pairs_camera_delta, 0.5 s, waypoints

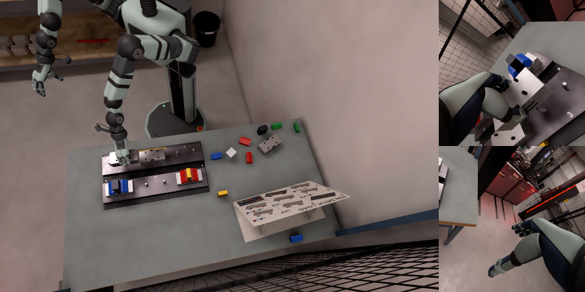R -717 -255 1101, -8 41 91, -55 74 -38, 81, tips 13 -10 103, 18 89 104, 3 90 105, -11 90 102. L -432 50 1163, -9 42 91, -20 -90 39, 50, tips 12 -9 105, 17 -71 105, 4 -71 106, -10 -72 102. Base. Camera 2129, 8 -41 -91

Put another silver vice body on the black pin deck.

L: position x=-48 y=+4 z=+18 rotation rx=-0.1 ry=-0.1 rz=+0.1 grip=-15 thumb thumb_x=+1 thumb_y=-36 thumb_z=-10 index index_x=+0 index_y=+20 index_z=-3 middle middle_x=+0 middle_y=+13 middle_z=-2 ring ring_x=+0 ring_y=+6 ring_z=-1 | base forward=+0 left=+0 turn_left=+0.0
